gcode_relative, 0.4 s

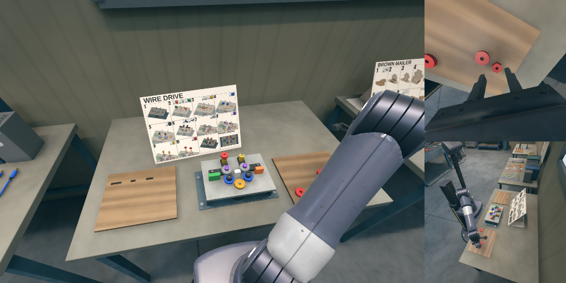R 373 -445 85, 0 0 -100, 65 -76 0, 44. Base. Head -10 46. Camera 20 138 677, 69 -12 -72, -17 -99 0

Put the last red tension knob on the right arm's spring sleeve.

G91 G1 X-1.2 Y-5.6 Z-13.3 A0.2 B0.1 C0.2 S43.5
